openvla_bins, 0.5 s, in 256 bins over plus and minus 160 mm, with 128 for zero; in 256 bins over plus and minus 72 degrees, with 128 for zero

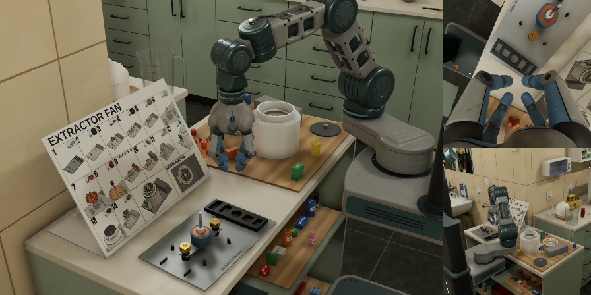R 25 32 1308, 1 88 47, -71 -32 63, 30, tips 0 -24 158, 25 0 157, 0 25 157, -25 0 157. Base. Camera 797, -1 -88 -47

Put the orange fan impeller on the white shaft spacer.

165 88 196 128 109 118 48 128 128 128 128 128 128 128 128 128 128 128 128 128 128 128
